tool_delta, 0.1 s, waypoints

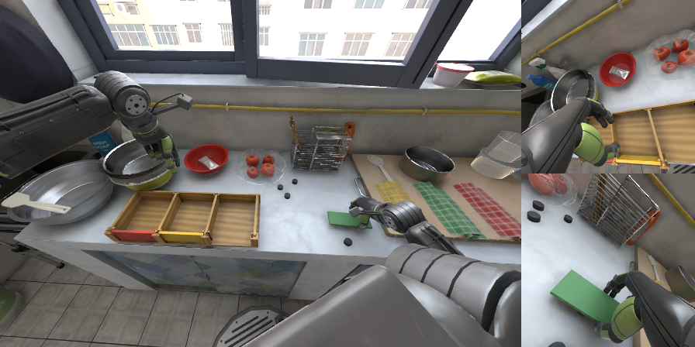R 357 580 339, 2 100 1, 12 -1 99, 51, tips 15 13 124, 24 79 125, 6 79 125, -10 42 56, -22 41 51. L -254 344 372, 12 95 -28, 36 -31 -88, 34, tips 15 -22 124, 24 -71 125, 6 -71 125, -10 -40 66, -22 -39 60. Base. Head -25 45. Camera 613, 0 71 71, 100 0 0

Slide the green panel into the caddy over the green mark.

R506502493500500500486t501512499i500495499m500495499r500499501l500500500 L500501499500500500501t500501500i500500500m500500500r500500500l500500499 B500500500 E502500
